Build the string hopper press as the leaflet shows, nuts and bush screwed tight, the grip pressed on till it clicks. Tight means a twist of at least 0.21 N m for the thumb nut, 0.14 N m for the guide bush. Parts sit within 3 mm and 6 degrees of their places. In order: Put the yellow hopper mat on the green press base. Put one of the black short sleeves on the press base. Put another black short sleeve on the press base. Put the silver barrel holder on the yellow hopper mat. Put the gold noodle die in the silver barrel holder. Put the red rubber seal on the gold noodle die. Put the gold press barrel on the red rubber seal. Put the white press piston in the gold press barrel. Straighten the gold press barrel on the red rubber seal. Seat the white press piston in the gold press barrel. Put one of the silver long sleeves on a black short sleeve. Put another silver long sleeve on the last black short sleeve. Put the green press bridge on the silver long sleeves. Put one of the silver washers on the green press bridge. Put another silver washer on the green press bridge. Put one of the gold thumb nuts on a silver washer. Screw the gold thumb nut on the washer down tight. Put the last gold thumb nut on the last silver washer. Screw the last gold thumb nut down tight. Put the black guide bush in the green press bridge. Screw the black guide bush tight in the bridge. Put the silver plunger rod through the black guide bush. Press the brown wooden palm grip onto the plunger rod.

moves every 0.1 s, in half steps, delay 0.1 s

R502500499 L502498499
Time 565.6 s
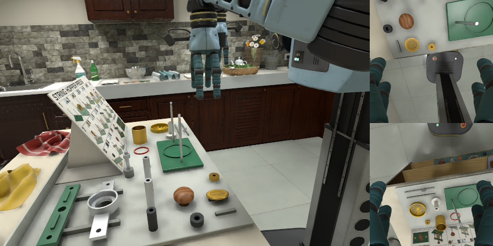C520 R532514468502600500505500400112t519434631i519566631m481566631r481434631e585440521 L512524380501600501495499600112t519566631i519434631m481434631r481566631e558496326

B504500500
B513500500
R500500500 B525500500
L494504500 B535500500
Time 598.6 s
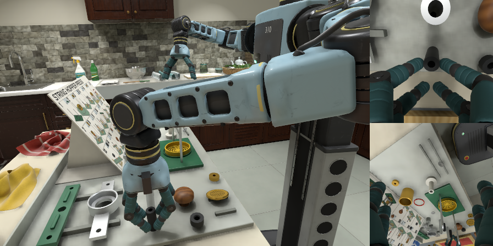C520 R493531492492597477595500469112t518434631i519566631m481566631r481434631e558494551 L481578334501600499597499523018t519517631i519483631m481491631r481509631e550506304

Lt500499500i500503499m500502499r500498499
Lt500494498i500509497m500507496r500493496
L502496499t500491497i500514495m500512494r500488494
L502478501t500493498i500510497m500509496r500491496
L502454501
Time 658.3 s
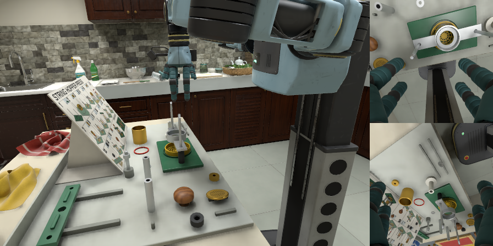C520 R493531493492597477595500470112t518434631i519566631m481566631r481434631e558494551 L497532408500600501505499600068t518542631i519458631m481458631r481542631e516487336

L538494429499544498500i500501500m500501500r500499500
L540494428499544498500t500496500i500507500m500507500r500493500
L540494428499542498500t500500499i500501500m500501500r500499500
L539500431497542497500t500494500i500510500m500509500r500491500
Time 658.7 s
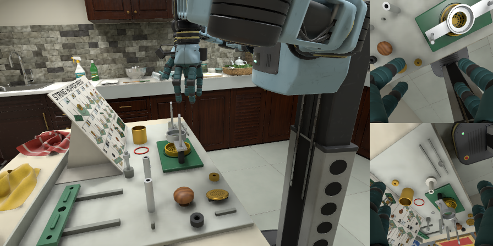C520 R493531493492597477595500469112t518434631i519566631m481566631r481434631e558494551 L504531395500600501533499594063t518540631i519461631m481461631r481539631e525489322

L534506436495542497500t500499500i500499500m500499500r500501500
L528516444495542495500i500499500m500499500
L522524452492542494500i500497500m500498500r500503500
L517530458492542492500i500499500r500501500e523508479
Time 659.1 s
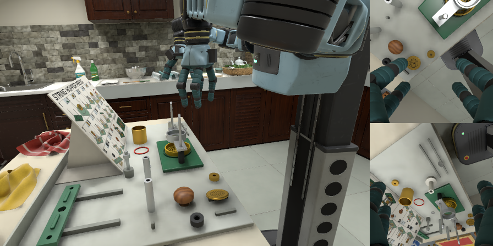C520 R493531492492597477595500469112t518434631i519566631m481566631r481434631e558494551 L509533386501600499552500585061t518539631i519462631m481462631r481538631e531490316

L516532460490542493500t500499500i500502500m500502500r500498500
L516532460490542493500i500501500m500501500r500499500
L518532460490540493500
L518532460492540492500t500495499i500507499m500507499r500493499
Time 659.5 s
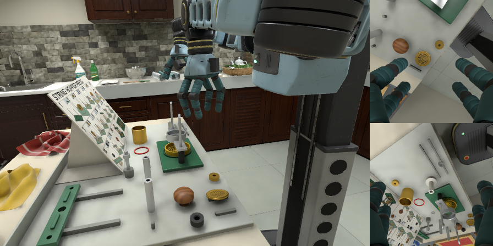C520 R493531493492597477595500469112t518434631i519566631m481566631r481434631e558494551 L511538379505600492572502570060t518538631i519462631m481462631r481538631e535492312

L520532459492540492500t500499500i500501500m500501500r500499500
L518532460492540492500t500495499i500508499m500508499r500492499
L516532460490542494500t500501500i500498500m500498500r500502500
L516532460490542494500
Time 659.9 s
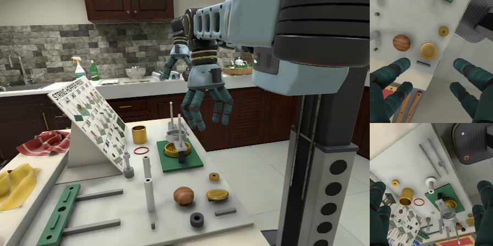C520 R493531492492597477595500469112t518434631i519566631m481566631r481434631e558494551 L514544373507599486586501551051t518534631i519467631m481467631r481533631e538494309

L518534462490540494500
L517542464492538494500
L514554469492532494500
L509574479495522495500
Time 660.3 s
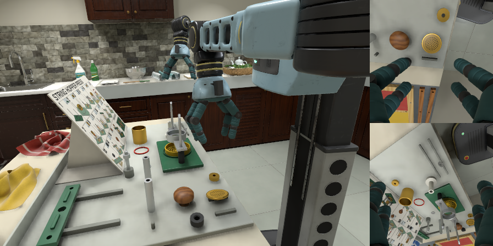C520 R493531492492597477595500469112t518434631i519566631m481566631r481434631e558494551 L517552366506598479596500527056t518536631i519464631m481464631r481536631e543497306

L504592486
L503596495
L504590499
L504570501e495520505
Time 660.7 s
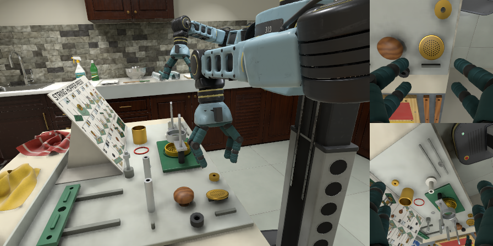C520 R493531492492597477595500469112t518434631i519566631m481566631r481434631e558494551 L517565364507597477597498522056t518536631i519464631m481464631r481536631e544502306

L504550501
L502528499
hold
hold
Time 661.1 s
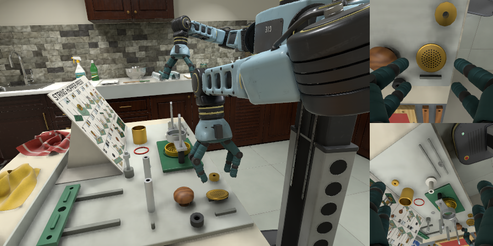C520 R493531492492597477595500469112t518434631i519566631m481566631r481434631e558494551 L517574364506597477597499522056t518536631i519464631m481464631r481536631e543505307

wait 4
L502500501
hold
hold
hold
L502506499
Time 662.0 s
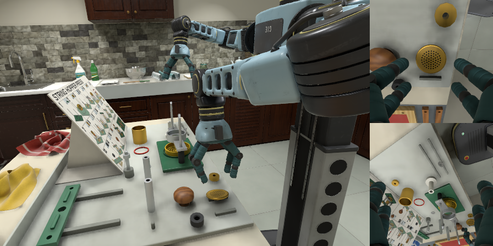C520 R493531492492597477595500469112t518434631i519566631m481566631r481434631e558494551 L517574365506597477597499522056t518536631i519464631m481464631r481536631e543505307

L503516497
L503528495
L502536493
L504538493
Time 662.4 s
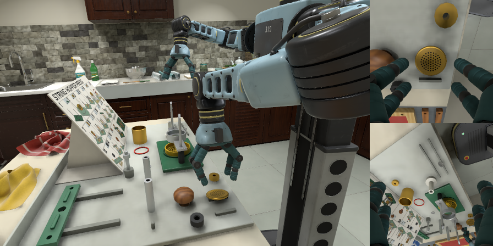C520 R493531492492597477595500469112t518434631i519566631m481566631r481434631e558494551 L517577364506597477597499522056t518536631i519464631m481464631r481536631e543506307

L504536491
L504528493
L504522493
hold
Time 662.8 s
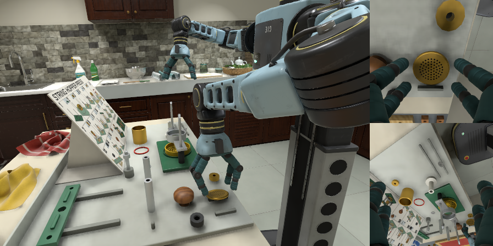C520 R493531492492597477595500469112t518434631i519566631m481566631r481434631e558494551 L518582363506597477597499522056t518536631i519464631m481464631r481536631e544508307

hold
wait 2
L502500499
L502502499
L502506499
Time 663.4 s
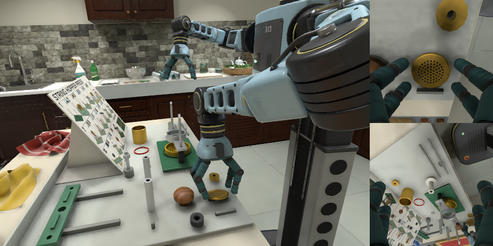C520 R493531492492597477595500469112t518434631i519566631m481566631r481434631e558494551 L518584363506597477597499522056t518536631i519464631m481464631r481536631e544508307

L502506499
L502506499
L502506499
L501506498
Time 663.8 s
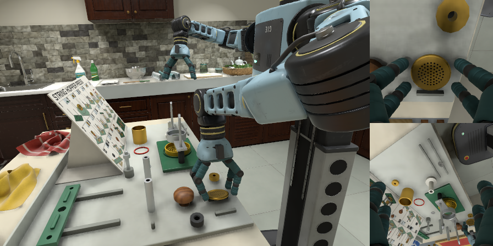C520 R493531492492597477595500469112t518434631i519566631m481566631r481434631e558494551 L518585363506597477597499523056t518536631i519464631m481464631r481536631e544509307

L501506498
L501504498
L501504498
L502500499
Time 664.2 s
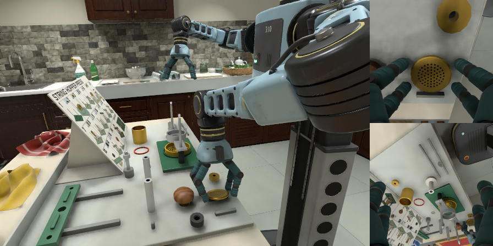C520 R493531493492597477595500469112t518434631i519566631m481566631r481434631e558494551 L518586362506597477597499522056t518536631i519464631m481464631r481536631e544509307

hold
Lt500500501i500500501
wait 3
L501500498
Lt500495500i500505500m500505500r500495500
hold
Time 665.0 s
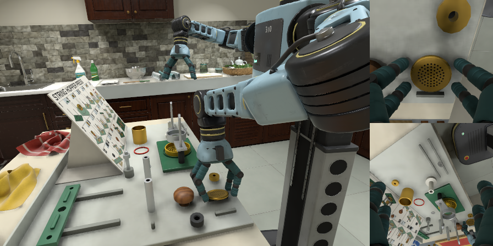C520 R493531493492597477595500469112t518434631i519566631m481566631r481434631e558494551 L518586363506597478597499523056t518536632i519464631m481464631r481536631e544509307

Lr500495500
Lt500495499i500505499m500505500r500495500
Lt500494499i500505499m500505500r500495500
Li500505500r500495500
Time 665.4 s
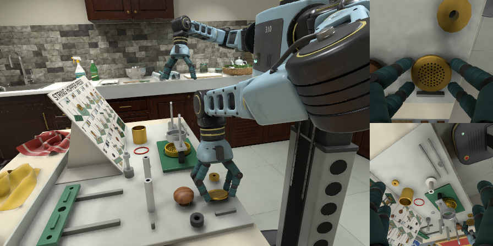C520 R493531492492597477595500469112t518434631i519566631m481566631r481434631e558494551 L518586362506597477597499523044t518529631i519469631m481470631r481530631e544509307

Lt500498500i500505500m500501500r500495500
Lt500499500i500501500r500499500
Lt500497500i500506499m500507499r500495499
Lt500494499i500509498m500510498r500492498
Lt500495499
L504498499i500507499
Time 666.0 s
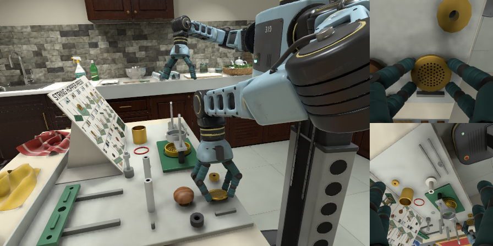C520 R493531493492597477595500469112t518434631i519566631m481566631r481434631e558494551 L518586362506597477597499522039t519527631i519472631m481472631r481527631e544509307

L503496497i500505499
L503492497
L502488499m500506499
L502486499t500495499i500506499m500507499r500493499
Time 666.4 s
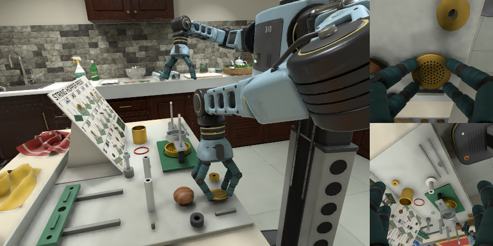C520 R493531493492597477595500469112t518434631i519566631m481566631r481434631e558494551 L518585362506597477597499522032t519524630i519476630m481478630r481522630e544508307

L502480499t500495499i500507499m500506499r500494499
L502478499t500494499i500508499m500507499r500493499
L502500499t500499502i500500502m500500502r500500502
Lt500499502i500501502m500500502r500500502
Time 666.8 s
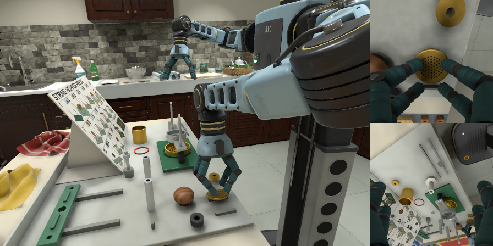C520 R493531492492597477595500469112t518434631i519566631m481566631r481434631e558494551 L518582362506597477597499522020t519519629i519483629m481484629r481516629e545508307

Lt500499502i500501502m500501502r500499502
Lt500496500i500503501m500503501r500497501
Lt500495500i500504500m500504500r500496500
Lt500495500i500505500m500505500r500495500
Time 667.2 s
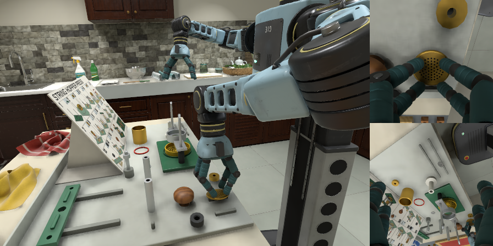C520 R493531492492597477595500469112t518434631i519566631m481566631r481434631e558494551 L518583362506597477597499522016t519516631i519484631m481485631r481515631e545508307

Lt500495500i500505500m500505500r500495500
Lt500495500i500505500m500505500r500496500
Lt500495500i500505500m500505500r500495500
Lt500495500i500505500m500505500r500495500
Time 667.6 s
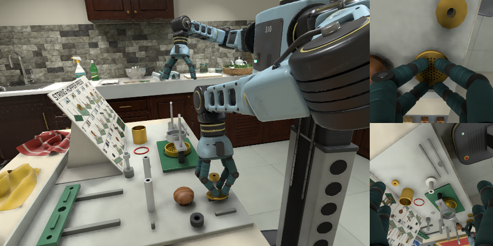C520 R493531492492597477595500469112t518434631i519566631m481566631r481434631e558494551 L518583362506597477597499522005t519510631i519489631m481490631r481510631e545508307

Lt500497500i500502500m500502500r500498500
L502498499t500515500i500486500m500485500r500515500
L502494499t500515500i500487500m500486500r500514500
L503490497498500501500t500510500i500490500m500490500r500510500
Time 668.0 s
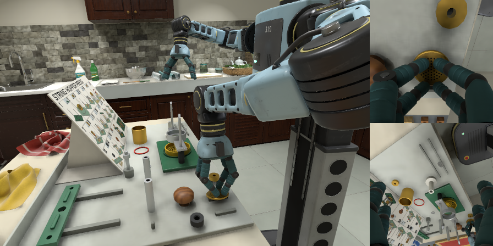C520 R493531492492597477595500469112t518434631i519566631m481566631r481434631e558494551 L518583362506597477597499522012t519515632i519486631m481486631r481514631e545508307

L504490493494500500500t500514500i500485500m500484500r500516500
L505492488493500498500t500519500i500479500m500479500r500521500
L505496488
L504500491
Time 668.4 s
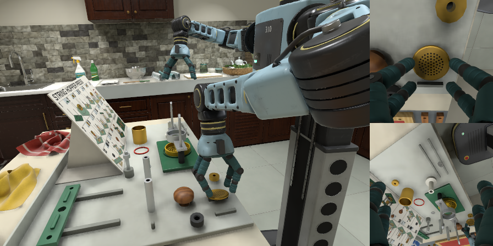C520 R493531492492597477595500469112t518434631i519566631m481566631r481434631e558494551 L518582361507597475597499522050t519534632i519468632m481467632r481533632e544508307

hold
hold
Lt500501500
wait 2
L503504497
L503508495
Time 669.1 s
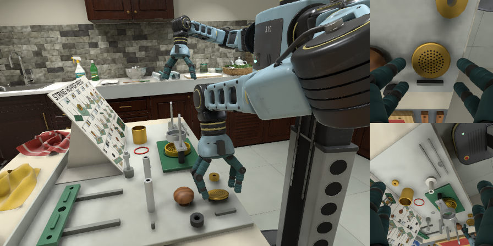C520 R493531492492597477595500469112t518434631i519566631m481566631r481434631e558494551 L518582360507596474597499523064t519540631i519460631m481460631r481540631e545508306

L502512493
L500514492
L500512494
L501510496
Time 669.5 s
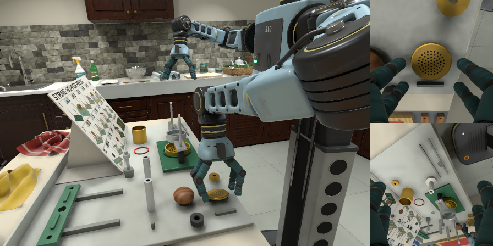C520 R493531492492597477595500469112t518434631i519566631m481566631r481434631e558494551 L518584359507596474597499522064t519540631i519460631m481460631r481540631e546508306

hold
hold
hold
hold
L501500498
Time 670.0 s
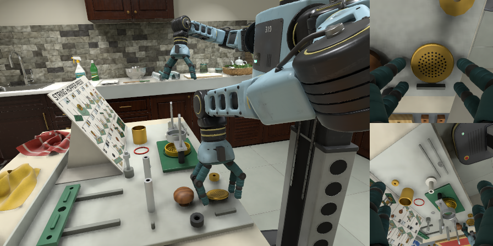C520 R493531492492597477595500469112t518434631i519566631m481566631r481434631e558494551 L518585359507596474597499523064t519540631i519460631m481460631r481540631e546508306

L501502498
hold
L504504499
L504504499
L504504499
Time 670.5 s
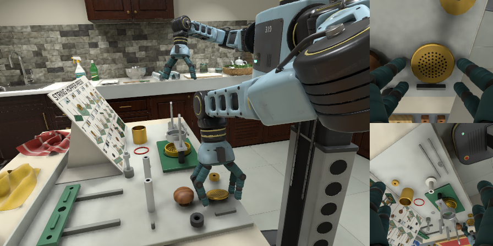C520 R493531492492597477595500469112t518434631i519566631m481566631r481434631e558494551 L518586359507596474597499522064t519540631i519460631m481460631r481540631e546508306

L502504499
L502500499
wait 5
Lt500496500i500505500m500505500r500495500
hold
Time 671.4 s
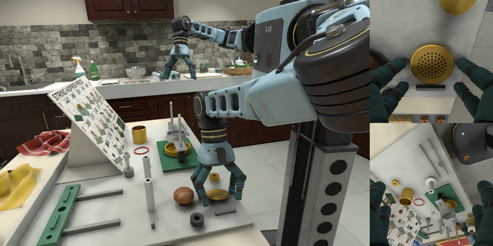C520 R493531492492597477595500469112t518434631i519566631m481566631r481434631e558494551 L518586359507596474597499523064t518540631i519460631m481460631r481540631e546509306

Lt500495500r500495500
Lt500495500i500505500m500505500r500495500
Lt500495500i500505500m500505500r500495500
Lt500495500i500505500m500505500r500495500
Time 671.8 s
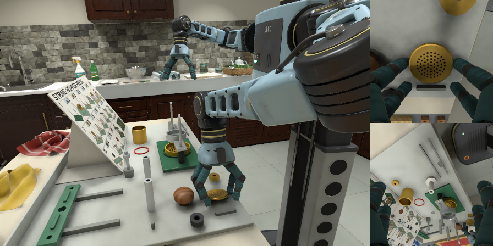C520 R493531492492597477595500469112t518434631i519566631m481566631r481434631e558494551 L518586359507596474597499523055t518534631i519463631m481466631r481534631e546509306

Lt500500499i500501500m500505500r500495500
Lm500505500r500495500
Lm500505500r500495500
Lm500506500r500495500
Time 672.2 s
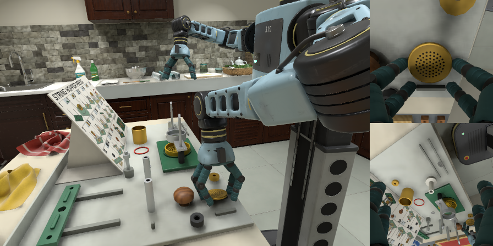C520 R493531492492597477595500469112t518434631i519566631m481566631r481434631e558494551 L518586359507596474597499523054t518534631i519463631m481471631r481529631e546509306

Lm500506500r500494500
Lm500506500r500494500
Lm500506500r500494500
Lm500506500r500494500
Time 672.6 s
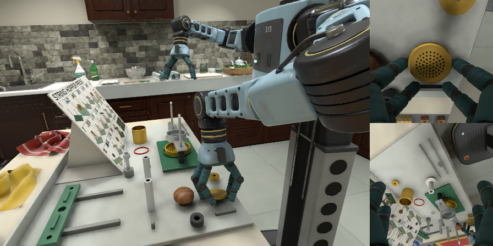C520 R493531492492597477595500469112t518434631i519566631m481566631r481434631e558494551 L518586359507596474597499523055t518534631i519463631m481478631r481522631e546509306

Lm500506500r500494500
Lm500506500r500494500
Lm500506500r500494500
Lm500506500r500494500
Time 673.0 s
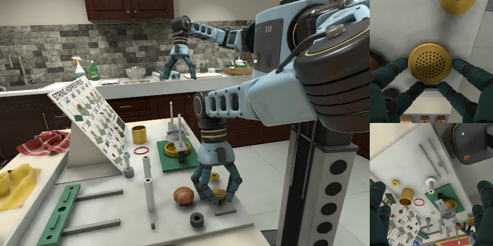C520 R493531492492597477595500469112t518434631i519566631m481566631r481434631e558494551 L518586359507596474597499523055t518534631i519463631m481485631r481516631e546509306

Lm500506500r500494500
Lm500506500r500494500
Lm500506500r500494500
Lm500506500r500494500
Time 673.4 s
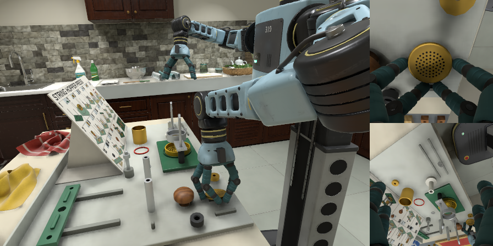C520 R493531492492597477595500469112t518434631i519566631m481566631r481434631e558494551 L518586359507596474597499523055t518534631i519463631m481491631r481509631e546509306

Lt500496500i500506499m500505497r500495497
Lt500492499i500513498m500510494r500490494
Lt500488498i500519497m500515491r500486491
Lt500491499i500515498m500512494r500489494
L504500499t500494500i500510499m500508497r500492497
Lt500496500i500509500m500506498r500494498
hold
Li500509499
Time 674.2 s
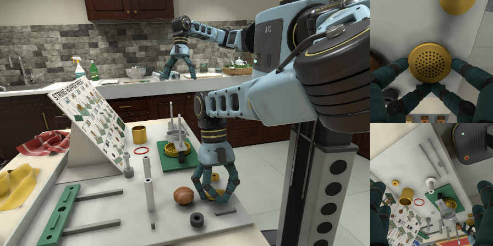C520 R493531493492597477595500469112t518434631i519566631m481566631r481434631e558494551 L519586359507596474597499523051t518532631i519464631m481494631r481506631e546509306

Lt500494499i500511498m500508496r500492496
Lt500495499i500509499m500506497r500493497
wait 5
L502498499
L502496499
L502494499
L502490499
L500488500
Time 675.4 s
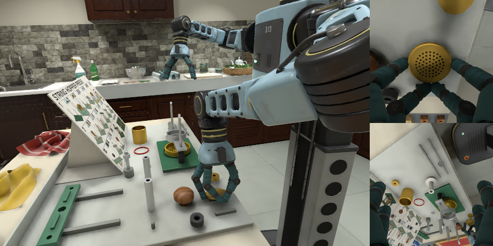C520 R493531492492597477595500469112t518434631i519566631m481566631r481434631e558494551 L519585359507596474597499523051t518532631i519464631m481494631r481506631e546508306

L500484500
L502482499
L502480499i500510499m500507497
L502480499t500494499i500512499m500509496r500491496
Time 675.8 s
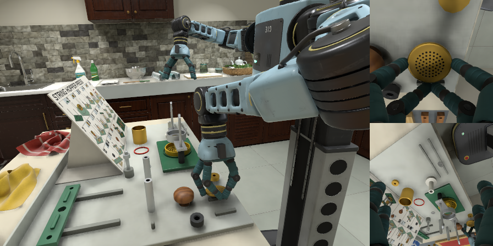C520 R493531492492597477595500469112t518434631i519566631m481566631r481434631e558494551 L518583359507596474597499523051t518532631i519464631m481494631r481506631e546508306

L502486499t500492499i500514498m500511495r500490495
Lt500491498i500515497m500512494r500488494
Lt500490498i500517497m500513493r500487493
L502498499t500489498i500519497m500515493r500485493
hold
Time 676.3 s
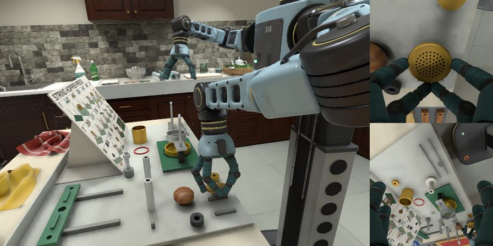C520 R493531492492597477595500469112t518434631i519566631m481566631r481434631e558494551 L518581359507596474597499523050t518531631i519465631m481495630r481506630e547507305

hold
L502482499505498503500m500515492
L504462499509496504500
L504436499518494505500
L504416499524492506500
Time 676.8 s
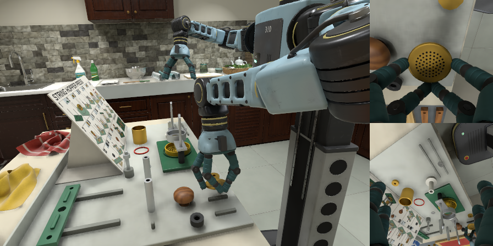C520 R493531492492597477595500470112t518434631i519566631m481566631r481434631e558494551 L519575359506598479597499524050t518531631i519465631m481495631r481506631e550504303

L504404499527490507500
L502400501527488507500
L499406511522482504500
L492412525516474504500
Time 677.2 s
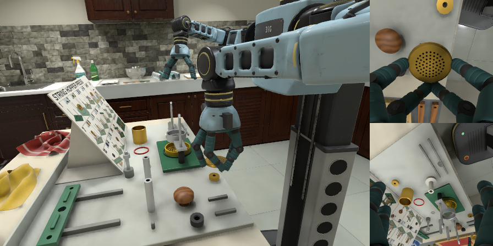C520 R493531492492597477595500469112t518434631i519566631m481566631r481434631e558494551 L519561359503600493596499529050t518531631i519465631m481495631r481506631e559499300

L487422541509466502500
L483430550502460501500
L481438557500458500500
Re499500498 L481440557500456500500e424478532
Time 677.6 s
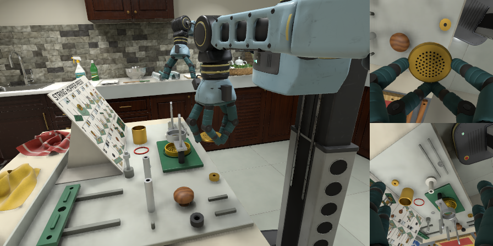C520 R493531492492597477595500469112t518434631i519566631m481566631r481434631e558494551 L516548366502600498588499548050t518531631i519465631m481495631r481506631e557496300

L481440557502456499500
L481440557502456499500
L478450562500458500500
L474460570500458500500
